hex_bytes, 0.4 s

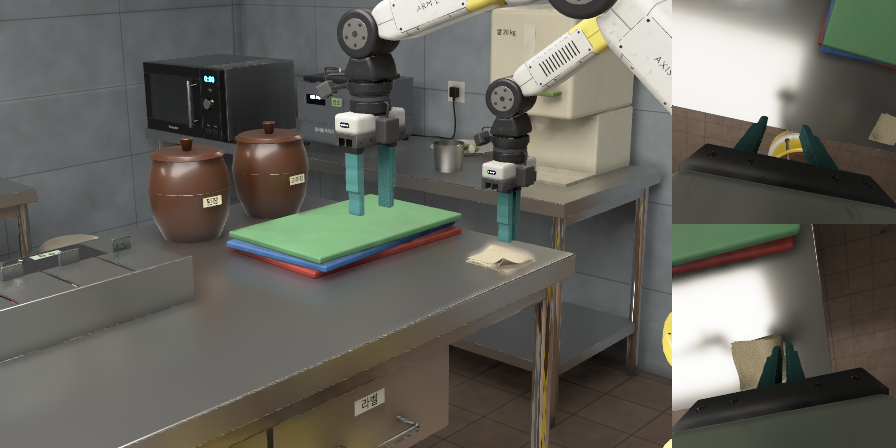R 312 518 1754, 0 100 0, 70 0 71, 9. L 46 375 1458, 0 100 0, 71 0 71, 56. Camera 1415, -1 27 96, 100 2 0

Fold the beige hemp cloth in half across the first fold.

7FC72F8CD800800800EA58007FF8008008008007E5
